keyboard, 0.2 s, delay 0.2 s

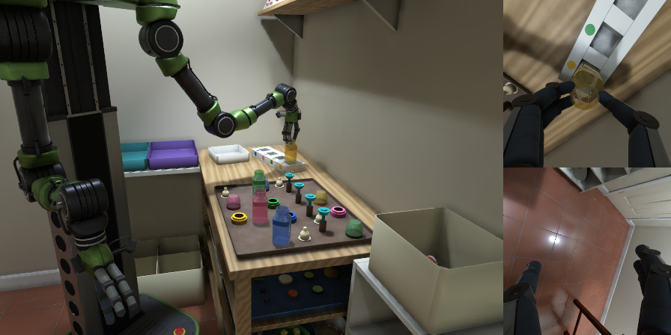R -268 494 554, 46 73 -50, 50 -68 -54, 126, tips 0 -75 146, 12 74 147, -12 74 147. L 191 399 1579, 0 100 -1, 59 1 80, 29, tips 0 22 145, 12 -24 146, -12 -24 146. Base. Camera 1350, 0 32 95, 100 0 0

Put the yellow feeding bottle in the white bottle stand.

L> f5 x15
